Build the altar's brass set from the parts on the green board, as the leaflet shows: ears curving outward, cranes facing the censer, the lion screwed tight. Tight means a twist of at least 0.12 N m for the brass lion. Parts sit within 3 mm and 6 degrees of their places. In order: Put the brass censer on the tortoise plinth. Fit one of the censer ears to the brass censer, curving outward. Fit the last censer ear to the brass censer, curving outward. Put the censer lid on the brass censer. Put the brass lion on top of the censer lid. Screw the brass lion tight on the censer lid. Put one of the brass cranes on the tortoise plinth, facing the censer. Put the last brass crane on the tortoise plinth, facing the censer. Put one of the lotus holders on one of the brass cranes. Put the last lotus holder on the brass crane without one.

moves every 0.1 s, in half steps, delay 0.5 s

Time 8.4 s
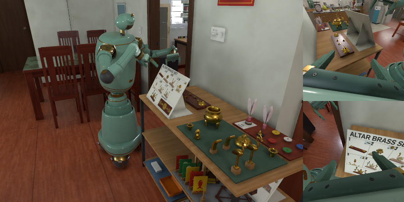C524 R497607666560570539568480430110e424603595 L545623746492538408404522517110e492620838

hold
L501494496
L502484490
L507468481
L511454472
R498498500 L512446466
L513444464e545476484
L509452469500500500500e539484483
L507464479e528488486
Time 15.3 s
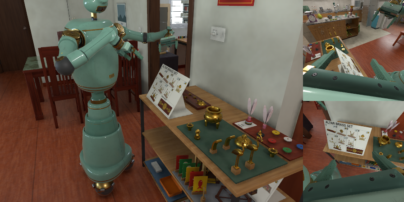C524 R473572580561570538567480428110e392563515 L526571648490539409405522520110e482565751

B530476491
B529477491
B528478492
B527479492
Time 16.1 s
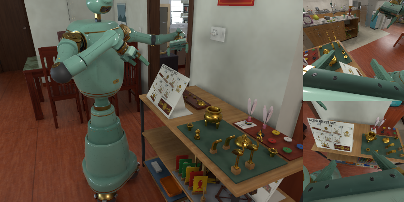C524 R483572545563570535563481425110e398563484 L540571610485539409406522525110e502565715

B514489496
B511492497
B507494498
hold
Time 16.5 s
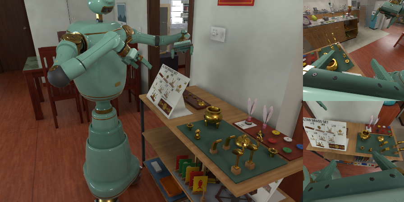C524 R486572533563570534562481424110e400563475 L544571597484539410406522527110e508565704

B502499500
B504498499
B508495498
B511493497
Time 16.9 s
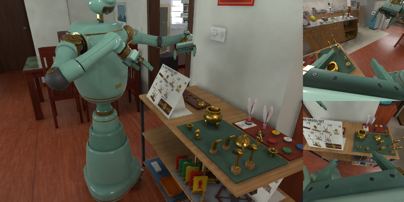C524 R488572526564570533561481423110e401563467 L546571589483539410407522528110e512565695

B514491496
B517489495
B520488494
B523486494
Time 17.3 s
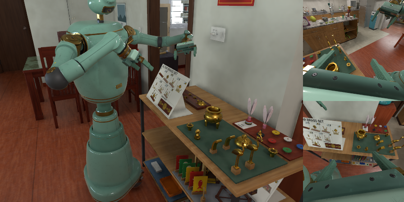C524 R489572524564570532560480423110e402563466 L547571587482539410407522528110e513565693

B525484493
B526483492
B528482492
B529482492
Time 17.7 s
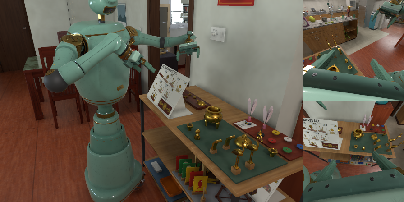C524 R491572516564570532559480422110e403563459 L550571578481539410407522529110e517565685

B529482492
B530481492
B530481492
B529482492
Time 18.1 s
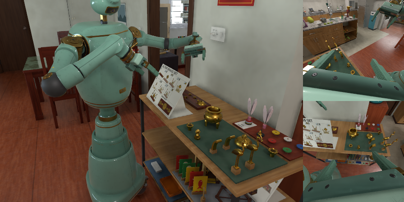C524 R495572502565570530558480421110e406563448 L556571563479539410408522531110e525565672

B527483492
B526484492
B524485493
B522486494
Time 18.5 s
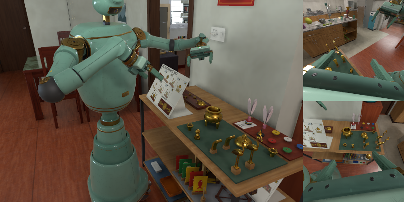C524 R500572487566570529556480419110e409563435 L562571546477539411408522534110e533565655

B519488495
B516490496
B513491496
B510493497
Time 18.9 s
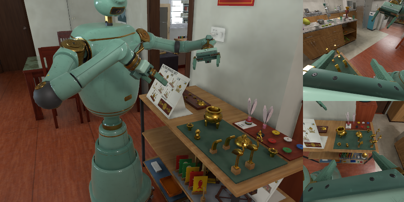C524 R503572472566570527554480418110e411563422 L566571530475539412409522536110e541565640

B507496498
hold
hold
hold
